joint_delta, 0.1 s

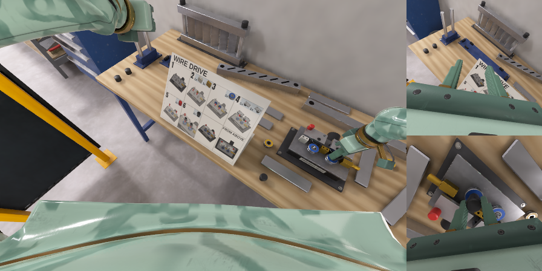R joints 76 77 -109 96 99 -64 22, 356 -480 104, 0 1 -100, -29 96 0, 26. L joints 94 46 -85 118 68 -94 -76, 565 180 429, 82 0 -57, 0 -100 0, 46. Torso joints 440. Base. Camera 103 2 660, 50 2 -87, 3 -100 0

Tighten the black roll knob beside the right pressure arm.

R533502458510491508770474 L501502500502501499501500 B500500500
